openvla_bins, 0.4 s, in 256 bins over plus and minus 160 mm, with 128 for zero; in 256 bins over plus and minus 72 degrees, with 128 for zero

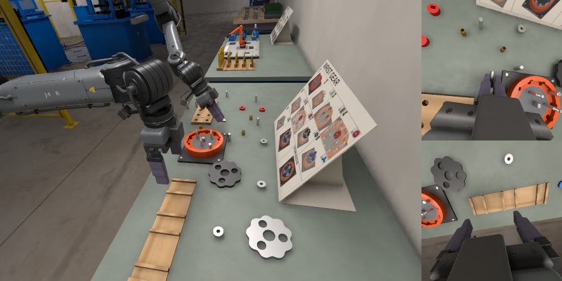R -101 57 525, 7 80 59, -18 60 -78, 94. L 37 -95 872, 56 76 35, -22 53 -82, 11. Base. Camera 506, -7 -80 -59

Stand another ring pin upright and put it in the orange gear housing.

128 128 128 128 128 128 255 134 120 122 114 90 124 0 128 128 128
